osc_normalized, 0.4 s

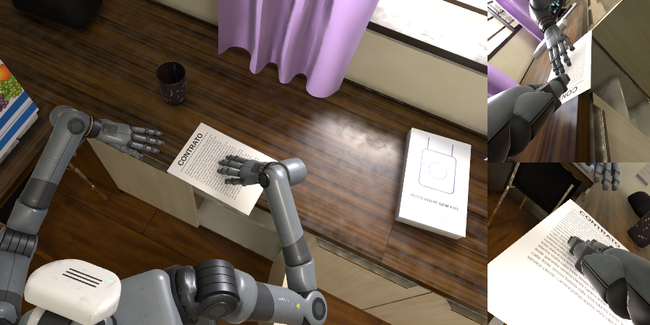R 373 -428 742, 4 0 -100, 74 68 3, 30, tips 58 103 74, 34 144 94, 6 155 96, -22 145 96. L 582 -106 796, 8 -23 -97, 38 90 -18, 25, tips 58 -103 74, 33 -140 100, 6 -150 105, -22 -144 97. Camera -48 -201 1883, 39 -19 -90, -33 -94 5

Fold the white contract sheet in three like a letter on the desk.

[-0.011, 0.008, -0.001, -0.006, 0.005, -0.025, 0.68, 0.000, 0.000, 0.000, 0.000, -0.004, 0.009, 0.000, -0.013, 0.016, 0.000, -0.002, 0.008, 0.000, 0.001, 0.000, 0.000, 0.000, 0.000, 0.49, 0.000, 0.000, 0.000, 0.000, 0.027, 0.028, 0.000, -0.002, -0.002, 0.000, 0.000, 0.000]
